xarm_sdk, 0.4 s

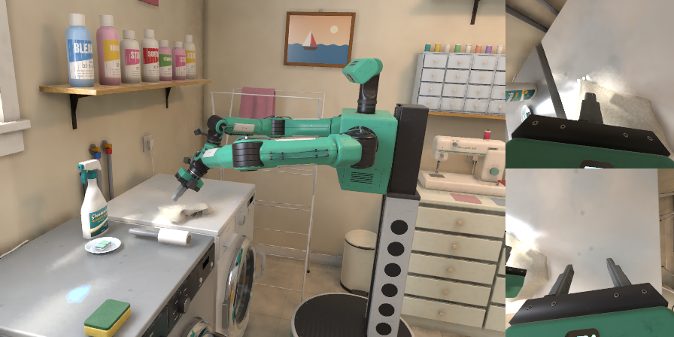R 728 -2 131, 20 0 -98, 1 -100 1, 64. L 788 226 53, 55 28 -79, -53 -61 -59, 0. Camera 148 1584 603, 22 -94 -27, -97 -24 4
right.set_servo_cartesian([728.3, -2.4, 131.1, 179.7, -11.8, 0.8])
right.set_gripper_position(498)
left.set_servo_cartesian([787.9, 226.4, 52.5, -143.1, -11.0, -48.8])
left.set_gripper_position(0)

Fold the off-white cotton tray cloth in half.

right.set_servo_cartesian([728.4, -1.8, 131.1, 179.7, -11.8, 0.7])
left.set_servo_cartesian([789.6, 228.3, 52.5, -145.0, -11.4, -48.4])
